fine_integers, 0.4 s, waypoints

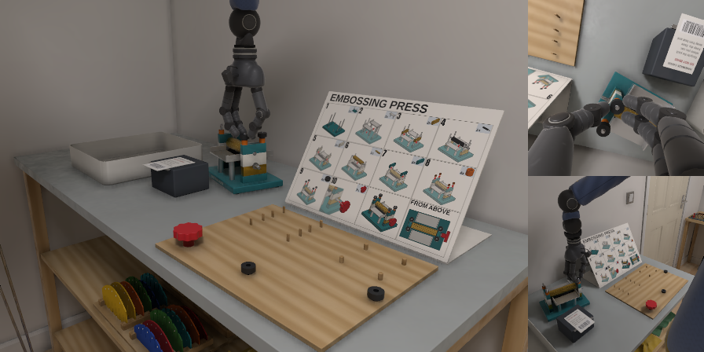R 761 -45 165, 0 0 -100, -28 96 0, 20, tips 0 -22 177, 15 21 178, -15 20 178. Base. Camera 107 -975 389, 58 76 -29, 79 -61 0
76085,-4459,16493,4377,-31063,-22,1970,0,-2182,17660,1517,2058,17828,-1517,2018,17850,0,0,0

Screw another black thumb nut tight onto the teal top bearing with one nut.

76091,-4486,16117,1382,-31324,-53,179,0,-913,17235,1517,965,17500,-1517,912,17526,-1,-5,-3
